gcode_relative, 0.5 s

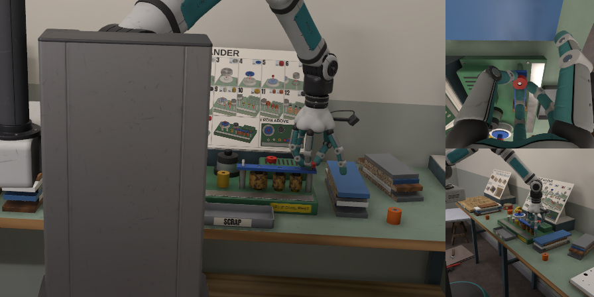R 458 -465 83, 0 0 -100, -48 88 0, 24, tips 0 -20 146, 89 -29 145, 11 16 147, -11 16 147, -89 -29 145. Base. Camera -1178 -19 646, 94 -12 -31, -11 -99 5

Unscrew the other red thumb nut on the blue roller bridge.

G91 G1 X0.2 Y0.0 Z0.1 A-0.1 B-0.1 C-39.4 S32.7
M100 (thumb) 0.0 -6.5 -0.1
M100 (index) 2.4 -1.0 -1.0
M100 (middle) 4.1 5.6 -0.1
M100 (ring) -4.7 5.4 0.1
M100 (little) -1.9 -1.0 -0.9
